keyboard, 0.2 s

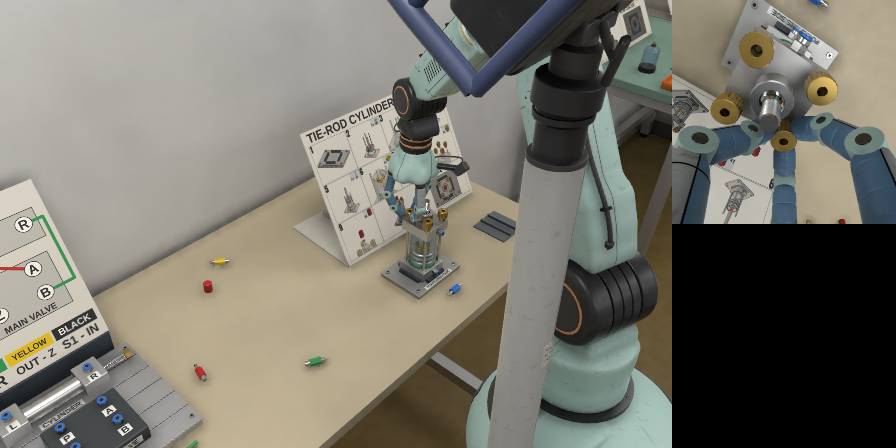R 142 757 1029, 0 100 0, -69 0 -72, 13, tips 0 -15 145, 13 7 145, -12 7 145. Base. Camera 916, 0 61 79, 100 0 0

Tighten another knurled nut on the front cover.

> x13 thumb 0 -16 8 index 22 11 13 middle -19 14 12
